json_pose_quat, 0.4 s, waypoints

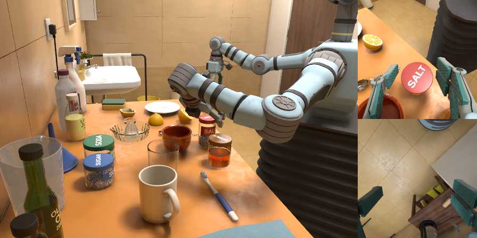R 553 -212 24, 0 0 -100, 0 100 0, 120. L 322 337 98, 2 -74 -67, -100 -3 0, 73. Camera -33 1104 419, 48 -80 -37, -85 -52 2
{"right": {"position": [0.553, -0.212, 0.024], "rotation": [0.001, 0.000, -1.000, 0.001], "gripper": 0.120}, "left": {"position": [0.322, 0.337, 0.098], "rotation": [0.283, 0.656, -0.637, 0.289], "gripper": 0.073}}

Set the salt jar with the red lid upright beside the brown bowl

{"left": {"position": [0.321, 0.343, 0.160], "rotation": [0.283, 0.653, -0.640, 0.290], "gripper": 0.120}}
